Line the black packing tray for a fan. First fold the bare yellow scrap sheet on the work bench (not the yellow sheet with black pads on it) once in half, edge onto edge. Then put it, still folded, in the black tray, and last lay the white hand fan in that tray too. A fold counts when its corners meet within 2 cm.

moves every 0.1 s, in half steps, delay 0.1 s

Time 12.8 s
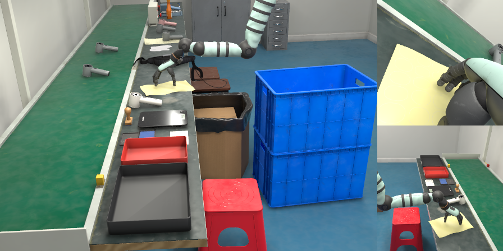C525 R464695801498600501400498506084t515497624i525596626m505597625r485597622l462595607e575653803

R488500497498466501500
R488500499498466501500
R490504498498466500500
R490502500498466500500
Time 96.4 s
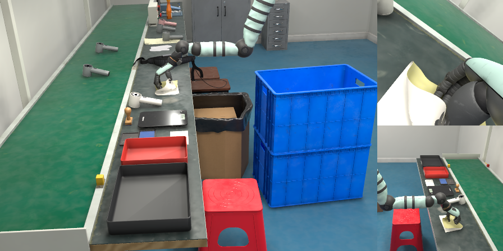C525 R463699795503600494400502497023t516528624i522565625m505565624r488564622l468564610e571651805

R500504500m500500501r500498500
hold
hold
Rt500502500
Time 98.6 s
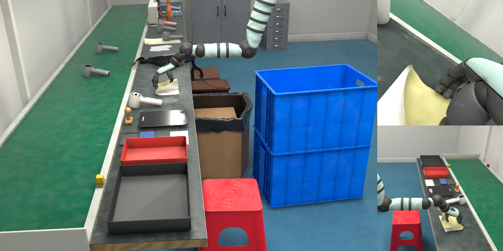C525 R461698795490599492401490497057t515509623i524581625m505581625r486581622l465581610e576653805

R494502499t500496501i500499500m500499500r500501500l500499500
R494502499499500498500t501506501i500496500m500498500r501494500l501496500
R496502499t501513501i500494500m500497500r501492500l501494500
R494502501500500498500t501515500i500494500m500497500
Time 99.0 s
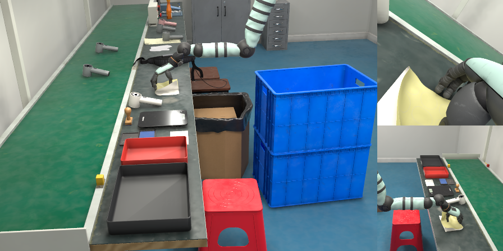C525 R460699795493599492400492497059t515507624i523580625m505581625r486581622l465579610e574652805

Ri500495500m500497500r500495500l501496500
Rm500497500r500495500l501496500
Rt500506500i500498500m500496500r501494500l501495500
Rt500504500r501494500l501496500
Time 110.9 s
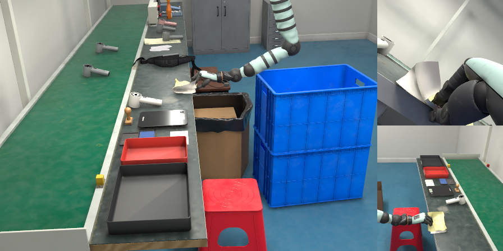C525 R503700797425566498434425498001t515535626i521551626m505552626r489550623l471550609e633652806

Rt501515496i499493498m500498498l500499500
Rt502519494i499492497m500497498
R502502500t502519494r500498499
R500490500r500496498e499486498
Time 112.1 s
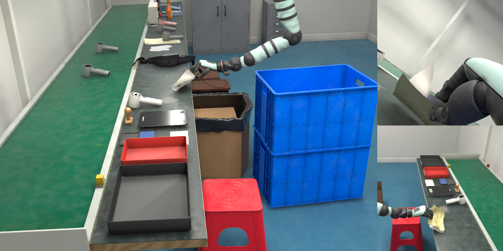C525 R503684797425566498434425498000t515537625i521551626m505550625r489548622l472548609e634637806

R500464500e498460500
R500470500e496462499
R500484500e496474499
hold
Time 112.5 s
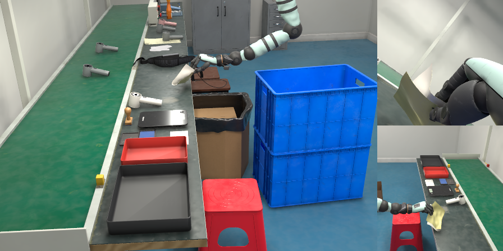C525 R503677797425566498434425498000t515537625i521551626m505550625r489547622l472548609e633628806

hold
hold
hold
hold
hold
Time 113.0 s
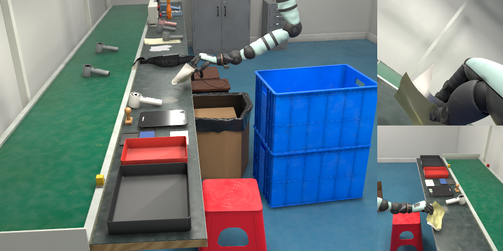C525 R503676797425566498434425498000t515537625i521551626m505550625r489547622l472548609e633627806

R494492499500500490500
R488484499501500480500
R482476500501500471500
R479474501502500466500
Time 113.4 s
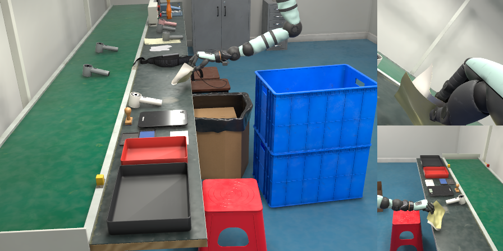C525 R501675797433574498426433498000t515537625i521551626m505550625r489547622l472548609e633627806

R477472501502500464500
R475474500501500463500
R475478500501500463500
R473480502503500462500
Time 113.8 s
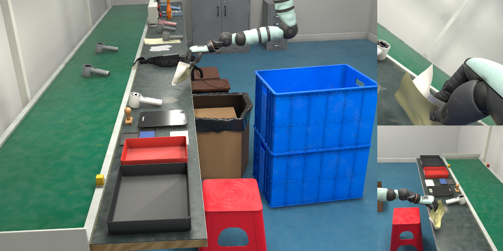C525 R497670797455589498411455497000t515537625i521551626m505550625r489547622l472548609e628629805

R473484500503500462500
R471488499501500463500
R471492499501500463500
R471494499503500462500
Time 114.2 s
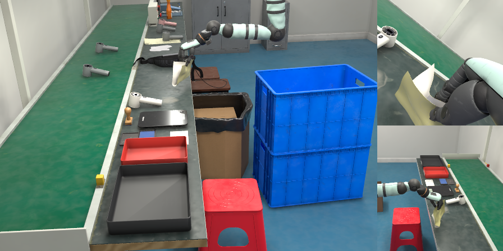C525 R492667797482598499402482497000t515537625i521551626m505550626r489547622l472548609e612632805

R470496497503500462500
R467496498501500463500
R467496500501500463500
R469496501501500461500
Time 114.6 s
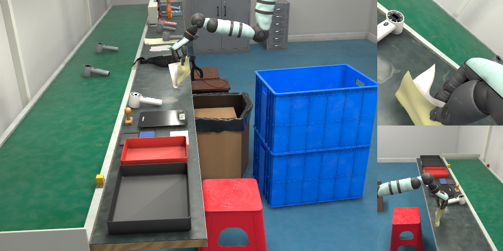C525 R486666797510600500401510497000t515538625i521551626m505551626r489547622l472548609e591632804

R470498497501500461500
R467498498502500464500
R467498500502500464500
R469498501501500463500
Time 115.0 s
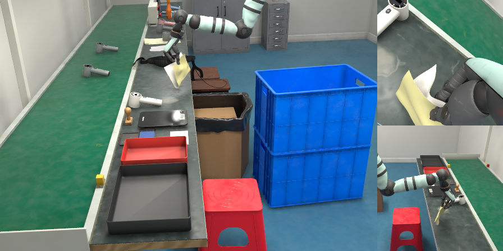C525 R480666797538593502407538497000t515538625i521552626m505551626r489547622l472548609e569626803

R469498499500502465500
R473498500501504469500
R484498507500516482500
R495498511499530494500
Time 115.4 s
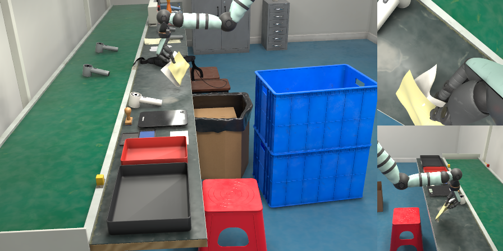C525 R475664797559580500420559500000t515538625i521552626m505551626r489547622l472548609e549616803

R503502513500536500500
R499500512501538502500
R501500513500538500500
R501500515500536500500
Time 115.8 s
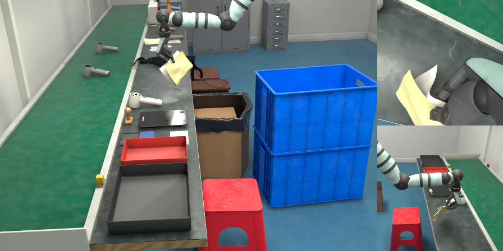C525 R475665799558580484423560522000t515538625i521552626m505551626r489547622l472548609e549615804

R501500513500536500500
R501500513500536500500
R503500513500536500500
R501500513500536500500
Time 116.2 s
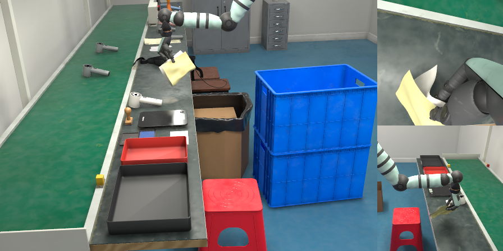C525 R475665801551580468432560542000t515538625i521552626m505551626r489547622l472548609e550616806

R502500511500536500500
R502500511500536500500
R503500513500536500500
R503500513500536500500
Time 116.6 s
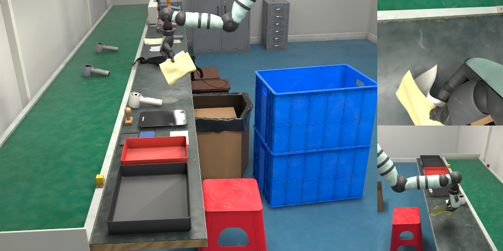C525 R475665803540580455446560559000t515538625i521552626m505551626r489547622l472548609e552618807

R502500511500536500500
R502500511500536498500
R504500511500536498500
R504500511500536500500
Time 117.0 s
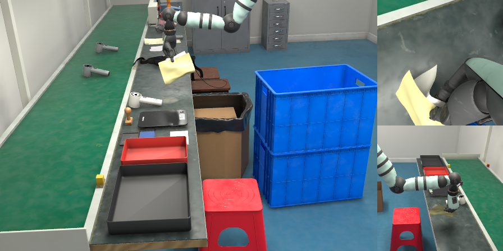C525 R475664806526580446466560572000t515538625i521552626m505551626r489547622l472548609e554619808

R504502511500536500500
R502500511500536500500
R502500509500536500500
R504500509500536500500
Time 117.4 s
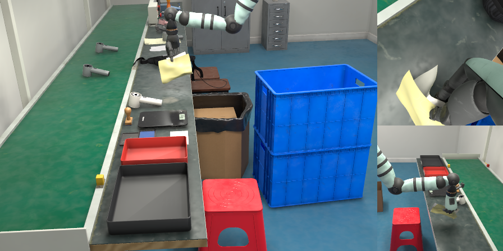C525 R475665808510580441487560579000t515538625i521552626m505551626r489547622l472548609e557620809

R504500509500536500500
R504500509500536500500
R504500509500536500500
R502500509500534500500
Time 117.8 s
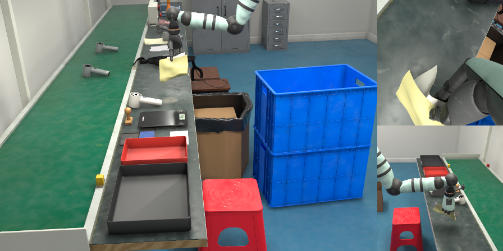C525 R475665810493580440509560579000t516538625i521552626m505551626r489547622l472548609e559622809

R501500504500522500500
hold
hold
R500500500
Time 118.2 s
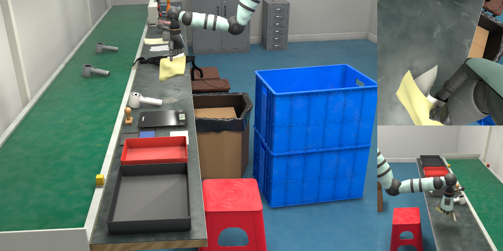C525 R475665811485580442519560577000t516538625i521552626m505551626r489547622l472548609e560622809

R500500500500502500500
R501500504500516500500
R503500507500530500500
R504500509500536500500
R504500509500536500500
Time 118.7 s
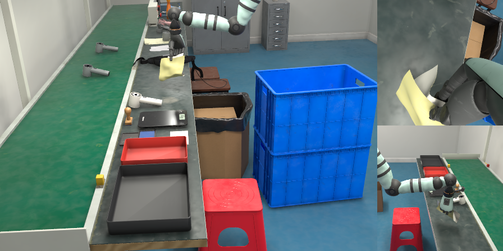C525 R475665812478580444528560575000t516538625i521552626m505551626r489547622l472548609e561623809

R503500507500536500500
R503500507500536500500
R503500507500536500500
R503500507500536498500
